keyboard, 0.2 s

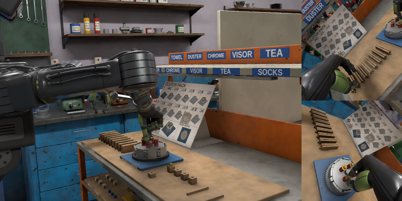R -23 291 1120, 0 100 0, 36 0 93, 2, tips 15 34 125, 16 59 126, 7 43 74, -10 41 66, -21 39 60. L -242 227 1397, -1 100 -2, -97 -2 -26, 21, tips 15 -29 125, 24 -65 126, 6 -64 125, -10 -41 66, -21 -39 59. Base. Camera 398, -1 14 99, 100 5 0

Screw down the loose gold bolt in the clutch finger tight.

R> x2 thumb 0 0 -1 index 0 -2 -1
